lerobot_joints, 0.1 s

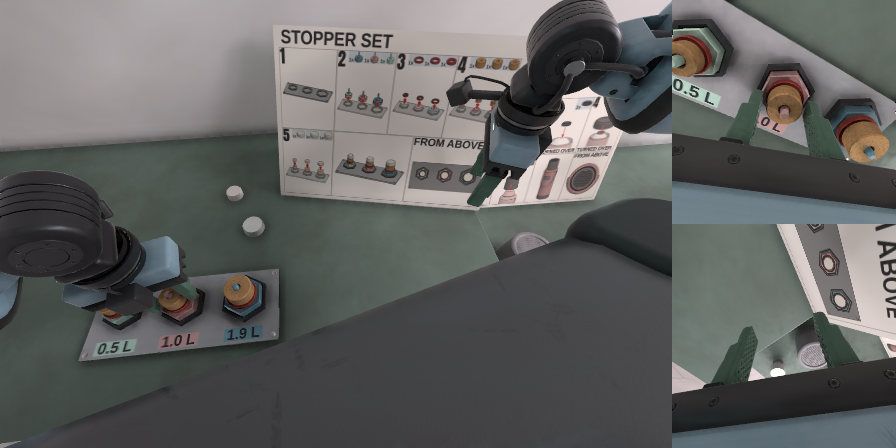R joints 134 77 -104 129 -85 90 0, 377 -349 119, 0 0 -100, 78 -63 0, 60. L joints 101 45 -81 129 81 -95 83, 380 169 54, 0 0 -100, 2 -100 0, 43. Torso joints 416. Base. Camera 175 -24 459, 51 -18 -84, -34 -94 0
{"right_j1.pos": 133.6, "right_j2.pos": 77.2, "right_j3.pos": -104.0, "right_j4.pos": 128.7, "right_j5.pos": -84.6, "right_j6.pos": 90.1, "right_j7.pos": 0.0, "right_grip.pos": 55, "left_j1.pos": 101.2, "left_j2.pos": 45.4, "left_j3.pos": -81.0, "left_j4.pos": 128.8, "left_j5.pos": 81.0, "left_j6.pos": -95.3, "left_j7.pos": 83.2, "left_grip.pos": 39, "t1.pos": 415.6, "forward.pos": 0.0, "left.pos": 0.0, "turn_left.pos": 0.0}

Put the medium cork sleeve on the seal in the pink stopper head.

{"right_j1.pos": 133.6, "right_j2.pos": 77.2, "right_j3.pos": -103.9, "right_j4.pos": 128.7, "right_j5.pos": -84.6, "right_j6.pos": 90.2, "right_j7.pos": 0.0, "right_grip.pos": 55, "left_j1.pos": 101.2, "left_j2.pos": 45.4, "left_j3.pos": -81.0, "left_j4.pos": 128.8, "left_j5.pos": 81.0, "left_j6.pos": -95.4, "left_j7.pos": 83.3, "left_grip.pos": 43, "t1.pos": 415.6, "forward.pos": 0.0, "left.pos": 0.0, "turn_left.pos": 0.0}
